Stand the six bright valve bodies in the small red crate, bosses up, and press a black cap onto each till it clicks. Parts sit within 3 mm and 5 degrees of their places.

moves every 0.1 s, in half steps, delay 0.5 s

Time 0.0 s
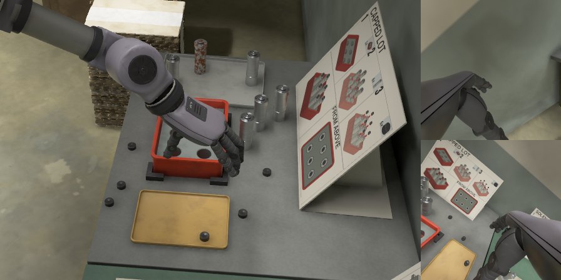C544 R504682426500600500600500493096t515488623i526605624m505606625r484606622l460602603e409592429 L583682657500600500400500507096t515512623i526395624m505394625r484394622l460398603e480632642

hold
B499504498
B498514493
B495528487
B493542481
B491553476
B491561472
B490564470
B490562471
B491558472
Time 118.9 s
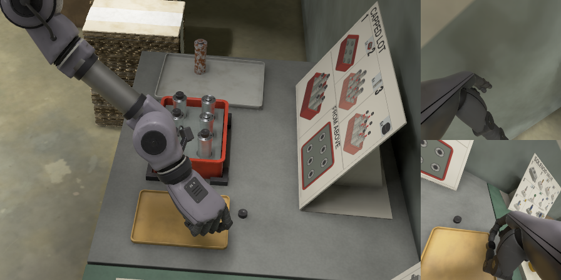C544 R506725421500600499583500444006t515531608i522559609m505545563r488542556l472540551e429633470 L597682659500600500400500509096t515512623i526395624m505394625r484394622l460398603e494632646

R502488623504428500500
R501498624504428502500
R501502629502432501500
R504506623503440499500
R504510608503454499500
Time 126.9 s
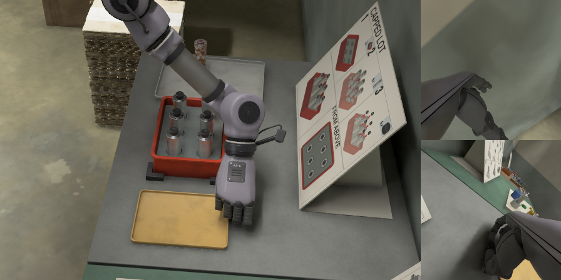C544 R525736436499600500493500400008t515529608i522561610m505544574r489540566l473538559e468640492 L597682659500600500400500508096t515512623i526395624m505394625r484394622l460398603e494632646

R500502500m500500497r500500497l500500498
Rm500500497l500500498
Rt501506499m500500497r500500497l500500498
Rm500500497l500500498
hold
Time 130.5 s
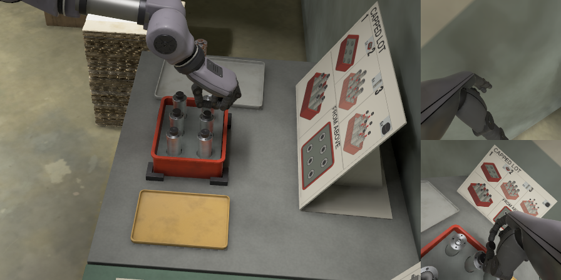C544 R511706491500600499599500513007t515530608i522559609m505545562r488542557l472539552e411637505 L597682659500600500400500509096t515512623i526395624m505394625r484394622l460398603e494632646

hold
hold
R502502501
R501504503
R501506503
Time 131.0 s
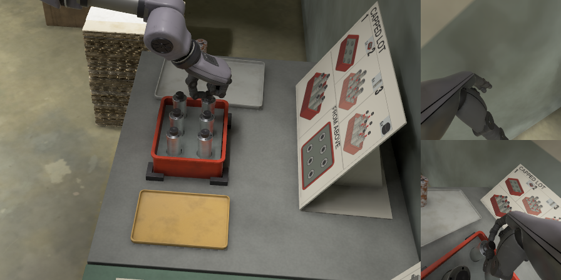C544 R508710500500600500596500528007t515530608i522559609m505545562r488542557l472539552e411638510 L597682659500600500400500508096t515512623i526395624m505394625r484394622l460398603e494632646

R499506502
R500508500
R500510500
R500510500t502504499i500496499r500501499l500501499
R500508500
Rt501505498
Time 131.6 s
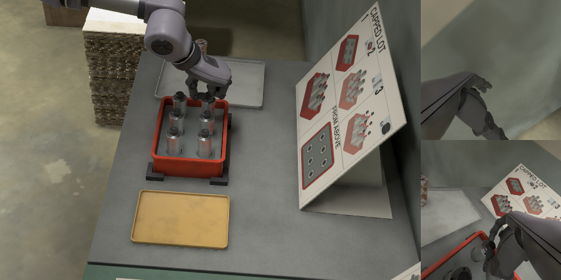C544 R508711500500600500596500528007t515530608i522559609m505545562r488542557l472539552e412638510 L597682659500600500400500508096t515512623i526395624m505394625r484394622l460398603e494632646

Ri500495498
R499500502t501506498
R500496500
R500496500
hold
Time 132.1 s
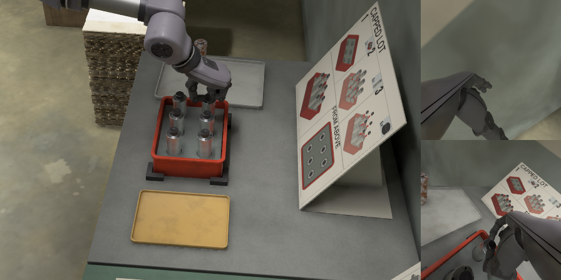C544 R509712500500600500596500528007t515530608i522559609m505545562r488543556l472540551e412638510 L597682659500600500400500508096t515512623i526395624m505394625r484394622l460398603e494631646

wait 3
R502496501
hold
hold
R501498498
hold
Rt501504499i500495498
R500498500500498500500t500501499i500498499
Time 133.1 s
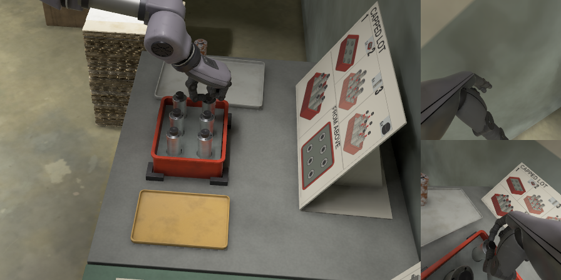C544 R508712500500600500596500528007t515530608i522559610m505545562r488543556l472540551e412638510 L597682659500600500400500508096t515512623i526395624m505394625r484394622l460398603e494632646

R500498500500496500500t500499500i500501500
R500498500500496500500
R500498500500496500500i500501500
R500484500t500499500i500501500
R501466498t500497500i500503500
R500440500500502500500t501493500i501508500m500499503r500499503l500499502
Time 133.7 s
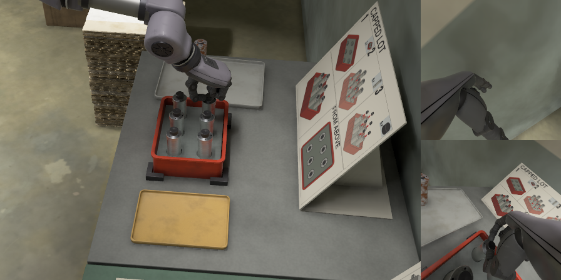C544 R509711500500600500596500529008t515529608i522559610m505545562r488543556l472540551e412638510 L597682659500600500400500508096t515512623i526395624m505394625r484394622l460398603e494632646

R500416500t501496500m500498507r500498506l501498505
R500398500500504500500m500499509r500497507l501498506
R501400498t500501500m500499507r500498506l500498506
R500418500m500500505r500499504
R500446500501502503500r500500503l500500503
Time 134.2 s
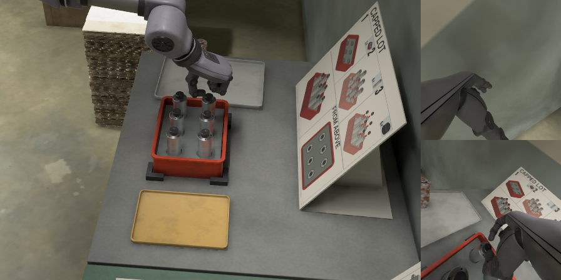C544 R509707500500600500595500530012t515527608i522562610m505545562r488543556l472540551e411638509 L597682659500600500400500508096t515512623i526395624m505394625r484394622l460398603e494632646

R500472500m500501502
Rl500500501
hold
hold
R500500500
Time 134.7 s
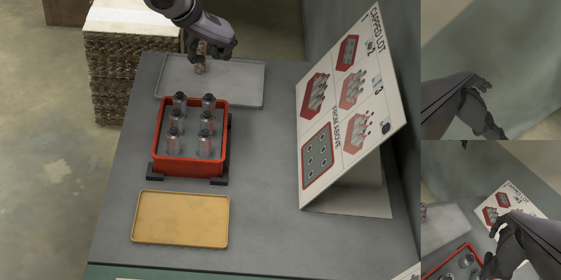C544 R508683500500600500596500528017t516524608i523569610m505543573r489540565l473537559e407636509 L597682659500600500400500509096t515512623i526395624m505394625r484394622l460398603e494632646

hold
hold
hold
hold
hold
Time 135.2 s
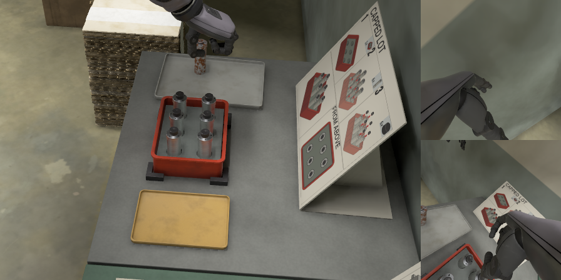C544 R509681500499600500596500528017t516524608i523569610m505544574r489540566l473538560e408636509 L597682659500600500400500508096t515512623i526395624m505394625r484394622l460398603e494632646

hold
hold
hold
hold
hold
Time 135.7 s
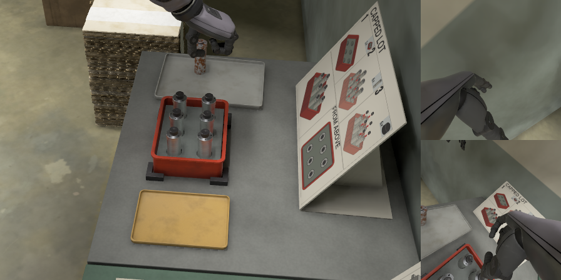C544 R509681500499600500596500528017t516524608i523569610m505544574r489540566l473538560e408636509 L597682659500600500400500508096t515512623i526395624m505394625r484394622l460398603e494632646

done
